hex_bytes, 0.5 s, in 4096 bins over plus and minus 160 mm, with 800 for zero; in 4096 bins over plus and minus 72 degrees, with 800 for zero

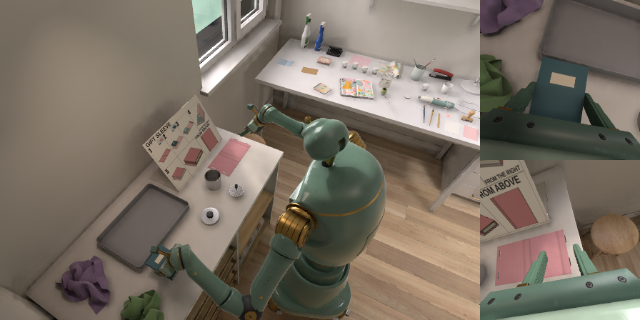R 19 1093 1155, -58 79 21, 46 10 88, 50. L -296 1117 443, -49 83 27, 47 -1 88, 88. Base. Camera 1187, 0 76 66, 100 0 0

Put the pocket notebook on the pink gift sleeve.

8008008008008008008B8B72C408647F78098084F2800800800
